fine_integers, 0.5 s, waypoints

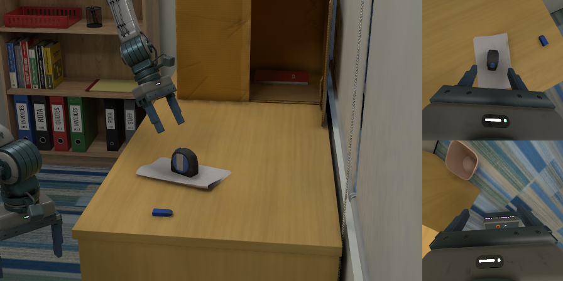R 691 69 40, 0 0 -100, 0 -100 0, 110. L 434 578 129, 52 13 -84, 25 -97 0, 70. Camera 1751 -306 720, -73 57 -37, 61 79 0
69114,6854,3966,31398,-6,-53,11000,43384,57810,12912,-29277,-3656,-8509,6970

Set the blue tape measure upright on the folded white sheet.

69161,6895,3958,31398,-7,-38,11000,43345,57756,13225,-29371,-3683,-8456,6970
